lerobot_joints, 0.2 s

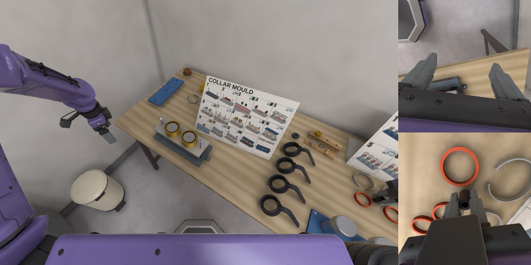R joints 94 96 50 60 -51 -69 -107, 263 -751 831, 0 0 -100, 100 -10 0, 21. L joints 141 12 -13 99 12 -47 -64, 500 379 981, 1 0 -100, 85 52 0, 92. Torso joints 808. Base. Head 0 55. Camera 123 -1 1513, 57 0 -82, 0 -100 0
{"right_j1.pos": 93.5, "right_j2.pos": 96.1, "right_j3.pos": 50.1, "right_j4.pos": 59.9, "right_j5.pos": -51.1, "right_j6.pos": -69.4, "right_j7.pos": -107.0, "right_grip.pos": 22, "left_j1.pos": 141.2, "left_j2.pos": 11.5, "left_j3.pos": -13.2, "left_j4.pos": 99.4, "left_j5.pos": 11.8, "left_j6.pos": -46.6, "left_j7.pos": -63.7, "left_grip.pos": 98, "t1.pos": 808.3, "forward.pos": 0.0, "left.pos": 0.0, "turn_left.pos": 0.0, "pan.pos": 0.0, "tilt.pos": 54.9}

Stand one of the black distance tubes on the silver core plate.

{"right_j1.pos": 95.4, "right_j2.pos": 101.7, "right_j3.pos": 59.0, "right_j4.pos": 66.3, "right_j5.pos": -58.1, "right_j6.pos": -78.3, "right_j7.pos": -99.0, "right_grip.pos": 0, "left_j1.pos": 141.1, "left_j2.pos": 11.6, "left_j3.pos": -13.2, "left_j4.pos": 99.4, "left_j5.pos": 11.8, "left_j6.pos": -46.5, "left_j7.pos": -63.8, "left_grip.pos": 98, "t1.pos": 808.3, "forward.pos": 0.0, "left.pos": 0.0, "turn_left.pos": 0.0, "pan.pos": 0.0, "tilt.pos": 54.9}
